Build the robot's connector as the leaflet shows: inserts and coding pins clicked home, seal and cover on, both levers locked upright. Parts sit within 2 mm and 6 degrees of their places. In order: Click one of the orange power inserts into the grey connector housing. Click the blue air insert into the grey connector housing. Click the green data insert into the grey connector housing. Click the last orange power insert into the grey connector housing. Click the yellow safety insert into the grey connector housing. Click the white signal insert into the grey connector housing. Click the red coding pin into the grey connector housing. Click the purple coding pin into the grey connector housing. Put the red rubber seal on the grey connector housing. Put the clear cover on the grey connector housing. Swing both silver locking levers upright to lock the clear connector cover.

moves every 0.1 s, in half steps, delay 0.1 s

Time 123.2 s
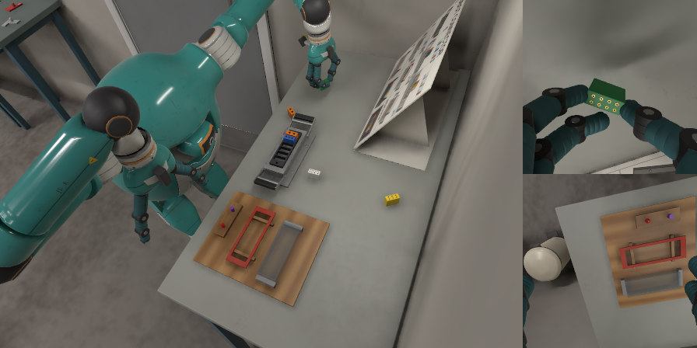C552 R436634338500600500559500581126t500425646i512574647m488574647e378612308 L519680468510599502580491560016t500517644i512475647m488493643e492628538

L452488417507536502500e559454423
L454488415507536502500e555450413
L454488415507536502500e548450405
L452490417506534504500t500489496i500522492
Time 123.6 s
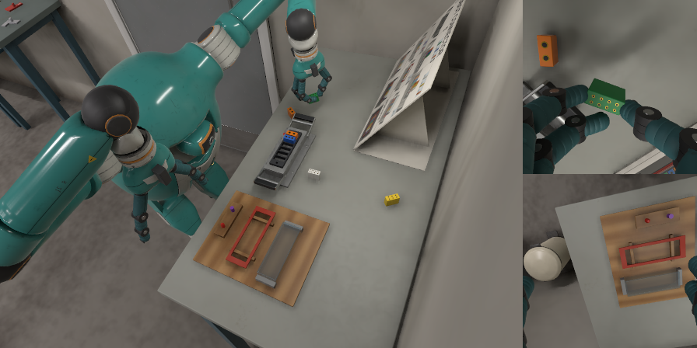C552 R436634338500600500559500581126t500425646i512574647m488574647e377611308 L509677450510599505593488535016t500517644i512475647m488493643e505618522

L453490419508534504500
L450490418508536504500
L448494417508536504500
L448498417505534502500
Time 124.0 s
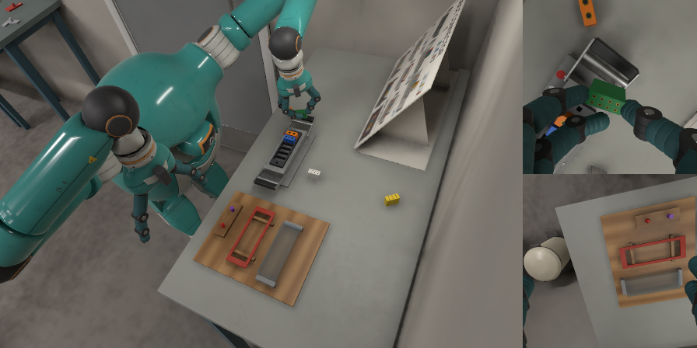C552 R436634338500600500559500581126t500425646i512574647m488574647e377612308 L498675432510599509599489508016t500517645i512475647m488493643e513609498

L454502427505532502500e501478399
L463502441505526502500e495484419
L477510462503518503500e497494446
L488518479501510502500e501504468
